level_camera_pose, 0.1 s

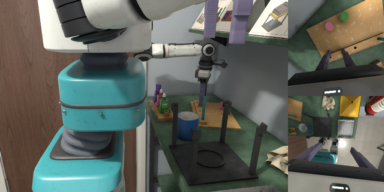R 149 27 458, 0 100 0, 6 0 -100, 128. L 293 390 1083, -1 100 0, -36 0 -93, 46. Base. Camera 427, 0 32 95, 100 -1 0
R537507365500600500506500400128 L573598521499600500464500407046 B500500500

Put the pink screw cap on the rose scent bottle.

L580598519500600500464500407046
